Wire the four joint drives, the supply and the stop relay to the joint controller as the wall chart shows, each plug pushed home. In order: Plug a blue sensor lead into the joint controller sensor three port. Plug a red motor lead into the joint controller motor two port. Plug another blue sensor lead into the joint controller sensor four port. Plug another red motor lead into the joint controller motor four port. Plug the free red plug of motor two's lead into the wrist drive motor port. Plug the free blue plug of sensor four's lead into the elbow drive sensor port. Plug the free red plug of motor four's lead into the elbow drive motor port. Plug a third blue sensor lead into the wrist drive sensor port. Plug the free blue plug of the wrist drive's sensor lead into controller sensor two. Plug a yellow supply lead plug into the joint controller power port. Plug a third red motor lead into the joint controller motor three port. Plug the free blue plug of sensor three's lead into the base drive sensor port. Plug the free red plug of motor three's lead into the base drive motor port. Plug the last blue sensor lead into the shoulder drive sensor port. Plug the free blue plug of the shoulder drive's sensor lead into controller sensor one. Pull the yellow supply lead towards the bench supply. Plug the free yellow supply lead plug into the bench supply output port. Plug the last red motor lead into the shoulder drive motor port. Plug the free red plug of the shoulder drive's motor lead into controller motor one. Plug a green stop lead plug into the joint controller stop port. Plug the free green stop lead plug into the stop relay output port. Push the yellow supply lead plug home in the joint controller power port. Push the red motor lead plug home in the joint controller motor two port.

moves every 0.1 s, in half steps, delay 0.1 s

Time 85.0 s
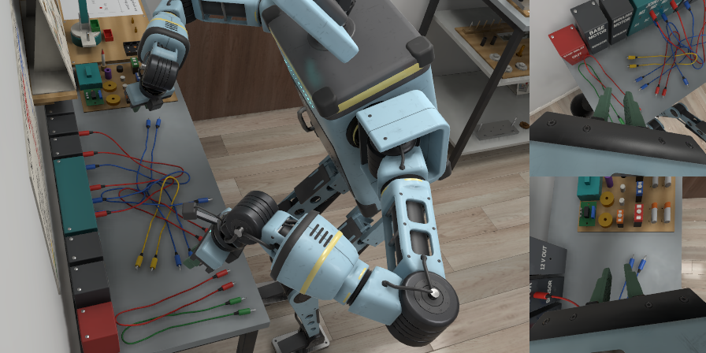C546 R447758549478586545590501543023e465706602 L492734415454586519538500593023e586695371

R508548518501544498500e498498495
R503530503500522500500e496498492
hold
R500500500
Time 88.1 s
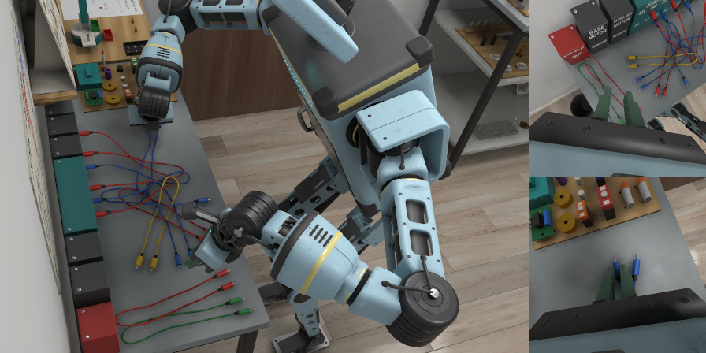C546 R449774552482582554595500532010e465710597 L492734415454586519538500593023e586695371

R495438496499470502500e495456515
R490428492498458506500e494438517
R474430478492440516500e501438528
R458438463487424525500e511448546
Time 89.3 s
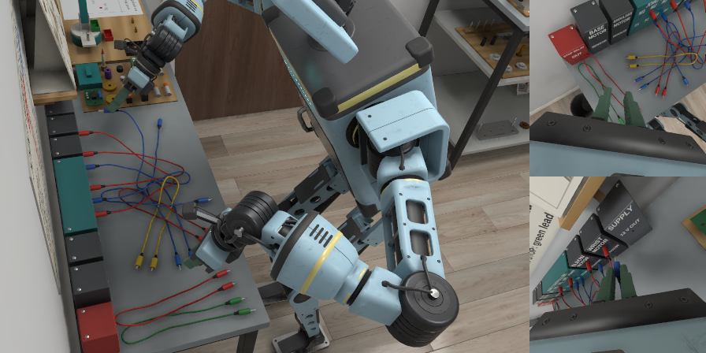C546 R427750530448566446480552583010e483700631 L492733415453586519538500593023e586695371

R478550484487482500500
R487562483494492500500
R492560480496494499500
R496550477498496499500
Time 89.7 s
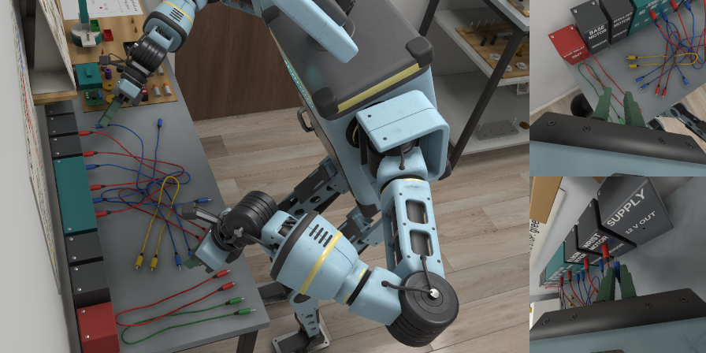C546 R423762526454562437472557577010e481705627 L492734415454586519538500593023e586695371

R499536474
R503526474
R503520480
R502512490
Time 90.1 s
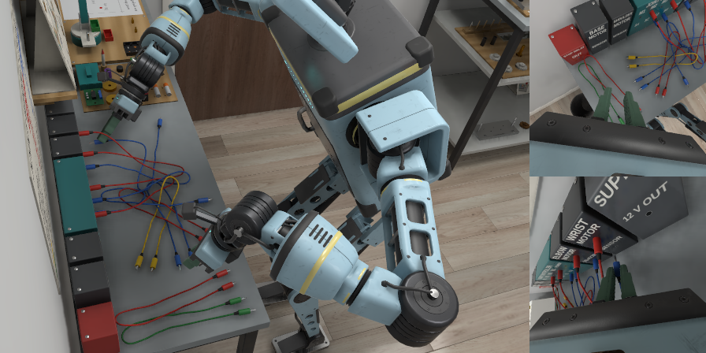C546 R423768521454562437471557577010e479710623 L492734415454586519538500593023e586694371

hold
hold
hold
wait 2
R491502501
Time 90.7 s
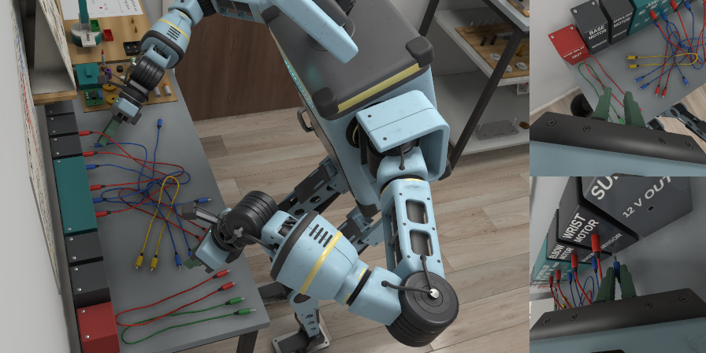C546 R424769520454562437471557577010e479711623 L492734415453586519538500593023e586695371

R482504502500502500500
R481502499
R482502498
R482502496
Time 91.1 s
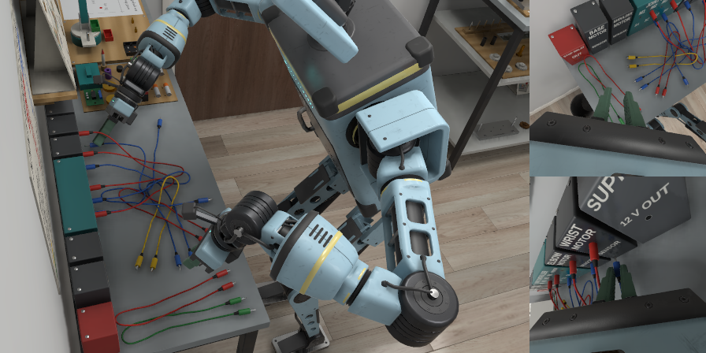C546 R420769520454562437472557577010e478711621 L492734415454586519538500593023e586694371

R485500495
R487498495
R485500495
R483498494
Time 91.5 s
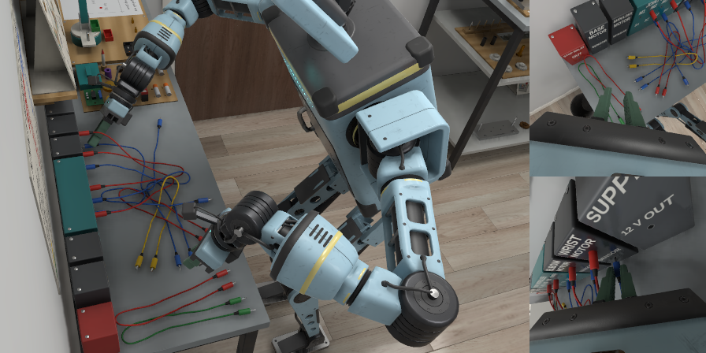C546 R417769519454563437472557577010e476710619 L492733415453586519538500593023e586695371

R481498493499502502500
R479498494e491496488
R475498493
hold
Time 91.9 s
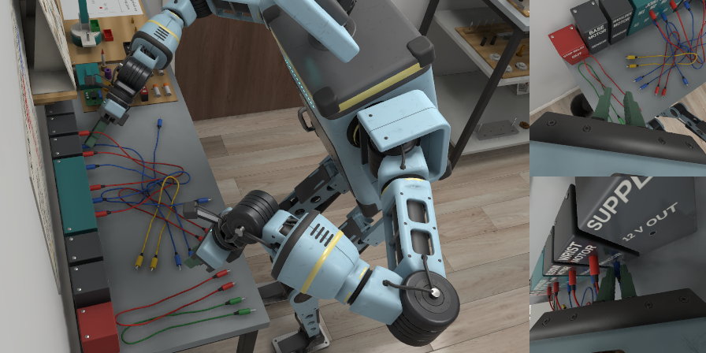C546 R415769518454563437472557577010e475709617 L492733415453586519538500593023e586694371

hold
hold
R494498500
R503498503
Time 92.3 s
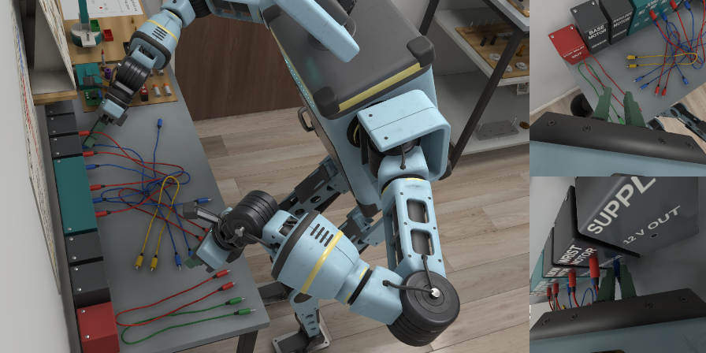C546 R415769518454563437472557577010e475710617 L492733415453586519538500593023e586694371

hold
R504498501
R504498501500500500500
hold
hold
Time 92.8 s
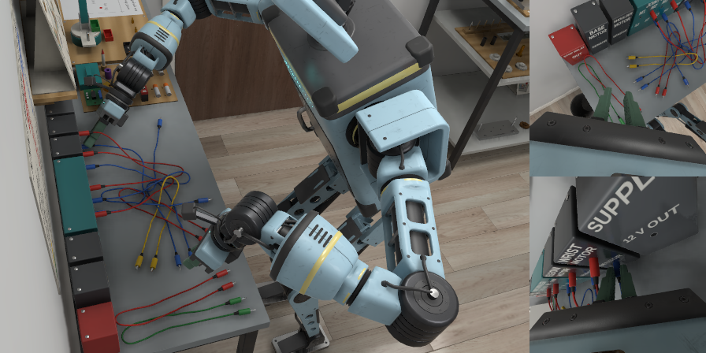C546 R415769518453562437472557577010e475710618 L492734415454586519538500593023e586694371

R501498503500500500510
R499498502500500500505
hold
hold
hold
